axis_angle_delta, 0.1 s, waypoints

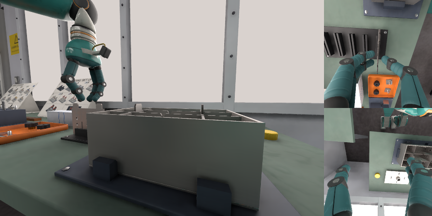R 317 -215 294, 0 0 -100, 0 100 0, 126, tips 0 -75 146, 12 74 147, -12 74 147. L 453 293 125, -1 0 -100, -99 13 1, 16, tips 0 17 145, 12 -16 147, -12 -16 147. Base. Head 11 4. Camera 184 18 115, 98 19 -8, 19 -98 0

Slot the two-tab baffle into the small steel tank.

right position: 0.1 -0.1 0.0
left position: 0.0 0.0 -3.4; rotation: 0.70 -0.71 -0.12 0.8; gripper: 1.5; thumb: 0.0 0.0 0.0; index: 0.0 -0.1 0.0; middle: 0.0 0.0 0.0
base: 0.0 0.0 0.0
head: -0.3 0.0
